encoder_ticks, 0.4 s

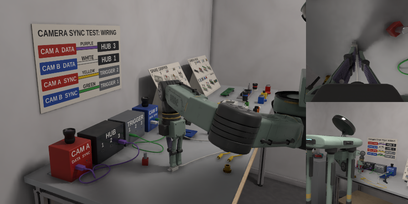R joints -75 103 81 123 -109 -96 -112, 587 87 891, -10 5 -99, 88 -46 -11, 7. Torso joints 617. Base. Camera 252 922 1330, 43 -87 -25, -89 -45 0
1197,3226,2969,3450,811,959,776,7,617,0,0,2048

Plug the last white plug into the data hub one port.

1196,3225,2969,3452,812,960,776,27,617,0,0,2048
